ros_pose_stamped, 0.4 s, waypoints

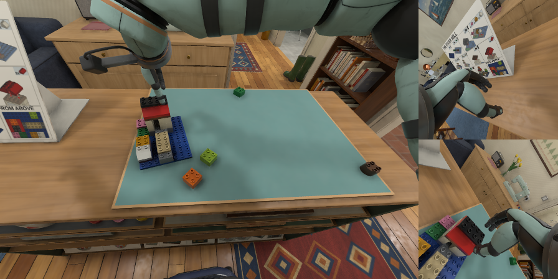R 584 50 127, 3 -9 -100, 99 16 2, 45, tips 12 11 105, 18 68 106, 4 68 105. L 437 322 151, 0 0 -100, -77 -64 0, 44, tips 12 -11 104, 18 -67 105, 3 -67 105. Base. Head -9 32. Camera 252 -12 344, 62 -13 -77, -14 -99 5
right_pose: {position: {x: 0.5845, y: 0.0496, z: 0.1268}, orientation: {x: 0.649, y: 0.759, z: -0.023, w: 0.039}}
right_gripper: {position: 0.0446}
right_thumb: {thumb_x: 0.0125, thumb_y: 0.0106, thumb_z: 0.1051}
right_index: {index_x: 0.0177, index_y: 0.0676, index_z: 0.1055}
right_middle: {middle_x: 0.0039, middle_y: 0.0681, middle_z: 0.1051}
left_pose: {position: {x: 0.4370, y: 0.3218, z: 0.1511}, orientation: {x: 0.905, y: -0.425, z: 0.001, w: 0.001}}
left_gripper: {position: 0.0442}
left_thumb: {thumb_x: 0.0121, thumb_y: -0.0105, thumb_z: 0.1045}
left_index: {index_x: 0.0181, index_y: -0.0675, index_z: 0.1054}
left_middle: {middle_x: 0.0031, middle_y: -0.0671, middle_z: 0.1051}
base: {forward: 0.0000, left: 0.0000, turn_left: 0.000}
head: {pan: -0.149, tilt: 0.551}

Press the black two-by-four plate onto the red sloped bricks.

right_pose: {position: {x: 0.5838, y: 0.0523, z: 0.1272}, orientation: {x: 0.648, y: 0.761, z: -0.021, w: 0.032}}
right_gripper: {position: 0.0401}
right_thumb: {thumb_x: 0.0125, thumb_y: 0.0137, thumb_z: 0.1040}
right_index: {index_x: 0.0177, index_y: 0.0640, index_z: 0.1055}
right_middle: {middle_x: 0.0039, middle_y: 0.0645, middle_z: 0.1051}
left_pose: {position: {x: 0.4370, y: 0.3216, z: 0.1511}, orientation: {x: 0.905, y: -0.425, z: 0.000, w: 0.001}}
left_thumb: {thumb_x: 0.0121, thumb_y: -0.0106, thumb_z: 0.1045}
left_index: {index_x: 0.0181, index_y: -0.0676, index_z: 0.1054}
left_middle: {middle_x: 0.0031, middle_y: -0.0672, middle_z: 0.1050}
base: {forward: 0.0000, left: -0.0002, turn_left: 0.000}
